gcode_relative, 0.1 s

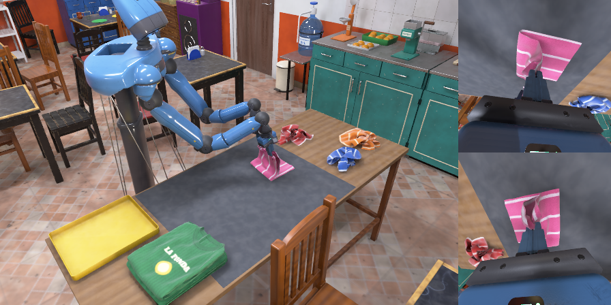R 662 -146 932, 23 7 -97, -76 -61 -23, 4. L 616 -62 937, 18 -28 -94, 78 62 -3, 2. Base. Camera 519 -1696 1981, -4 83 -56, 100 3 -3

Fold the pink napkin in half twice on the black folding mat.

T1 G91 G1 X-8.4 Y-6.8 Z2.9 A-0.5 B-0.3 C-0.1 S4.0
T2 G91 G1 X-9.0 Y-6.5 Z3.0 A0.0 B-1.5 C-0.1 S4.1
